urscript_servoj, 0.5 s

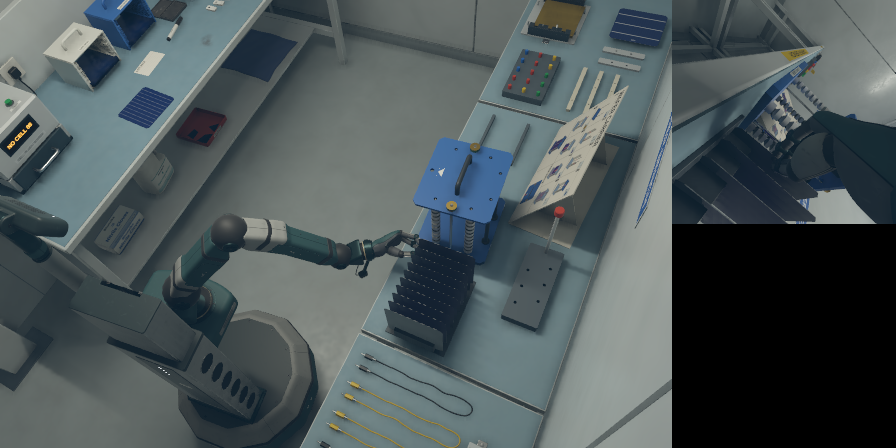R joints 60 36 104 -50 -90, 386 -644 86, -13 -99 0, 99 -13 0, 0, tips 15 41 124, 24 52 125, 6 53 124. Torso joints 416. Base. Camera -349 -910 1564, 43 31 -85, 35 -92 -16
servoj([1.0557, 0.6356, 1.8090, -0.8728, -1.5715])
rq_move(255)
set_thumb([0.015, 0.041, 0.124])
set_index([0.024, 0.052, 0.125])
set_middle([0.006, 0.053, 0.124])
set_torso([0.416])
set_base([0.000, 0.000, 0.0000])

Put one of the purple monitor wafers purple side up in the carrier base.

servoj([1.0551, 0.5855, 1.8046, -0.8184, -1.5717])
rq_move(254)
set_thumb([0.017, 0.062, 0.115])
set_index([0.021, 0.042, 0.121])
set_middle([0.005, 0.046, 0.120])
set_base([0.000, 0.000, 0.0005])
